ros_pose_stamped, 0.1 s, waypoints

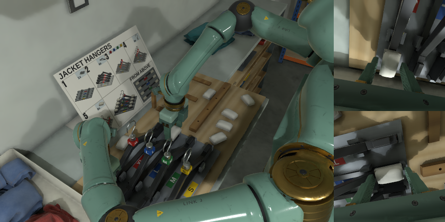R 479 8 74, 0 0 -100, 0 -100 0, 66. L 546 290 71, 0 0 -100, -100 0 0, 48. Base. Camera 132 580 807, 40 -60 -69, -84 -54 -1
right_pose: {position: {x: 0.4792, y: 0.0079, z: 0.0740}, orientation: {x: -1.000, y: -0.002, z: -0.002, w: 0.001}}
right_gripper: {position: 0.0658}
left_pose: {position: {x: 0.5462, y: 0.2898, z: 0.0712}, orientation: {x: 0.707, y: -0.707, z: 0.000, w: 0.002}}
left_gripper: {position: 0.0478}
base: {forward: 0.0000, left: 0.0000, turn_left: 0.000}

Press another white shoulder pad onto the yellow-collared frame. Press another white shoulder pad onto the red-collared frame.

right_pose: {position: {x: 0.4804, y: 0.0072, z: 0.0814}, orientation: {x: -1.000, y: 0.000, z: -0.001, w: 0.001}}
left_pose: {position: {x: 0.5455, y: 0.2903, z: 0.0805}, orientation: {x: 0.706, y: -0.708, z: 0.000, w: 0.001}}
base: {forward: 0.0002, left: 0.0001, turn_left: 0.000}
